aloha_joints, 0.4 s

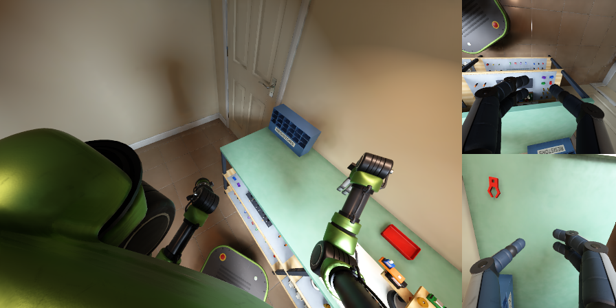R joints 4 23 100 -13 -87 -167, 625 -286 999, -4 -3 -100, -93 37 3, 44, tips 0 -31 146, 12 30 147, -12 30 147. L joints -4 -35 140 -40 -71 -115, 332 280 921, 25 6 -97, 55 81 19, 32, tips 0 26 145, 12 -24 146, -12 -24 146. Torso joints 657. Base. Camera 99 35 1655, 54 28 -79, 46 -89 0
[-0.075, -0.612, 2.448, -0.698, -1.242, -2.012, 0.25, 0.000, 0.026, 0.145, 0.012, -0.024, 0.146, -0.012, -0.024, 0.146, 0.069, 0.401, 1.751, -0.220, -1.514, -2.907, 0.35, 0.000, -0.031, 0.146, 0.012, 0.030, 0.147, -0.012, 0.030, 0.147, 0.657, 0.000, 0.000, 0.000]

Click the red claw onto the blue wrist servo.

[-0.077, -0.611, 2.448, -0.699, -1.243, -2.011, 0.25, 0.000, 0.026, 0.145, 0.012, -0.024, 0.146, -0.012, -0.023, 0.146, 0.091, 0.406, 1.715, -0.217, -1.483, -2.904, 0.35, 0.000, -0.031, 0.146, 0.012, 0.030, 0.147, -0.012, 0.030, 0.147, 0.657, 0.000, 0.000, 0.000]
